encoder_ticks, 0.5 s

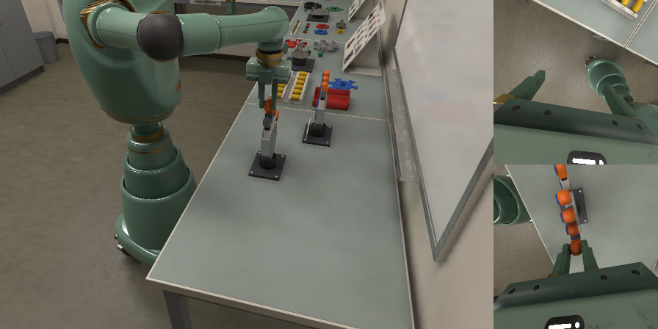R joints 110 51 -107 103 -113 99 -60, 476 -264 252, 0 -1 -100, 98 -18 1, 21. L joints -33 79 58 128 151 -142 87, 293 437 304, 0 0 -100, 0 -100 0, 110. Torso joints 368. Base. Camera 491 -1131 711, -7 79 -61, 100 8 0
3298,2623,834,3217,758,3179,1367,21,1676,2952,2703,3508,3764,431,3036,110,368,0,0,2048

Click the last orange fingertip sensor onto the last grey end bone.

3257,2623,830,3217,743,3138,1390,0,1676,2952,2703,3508,3764,431,3036,110,368,0,0,2048
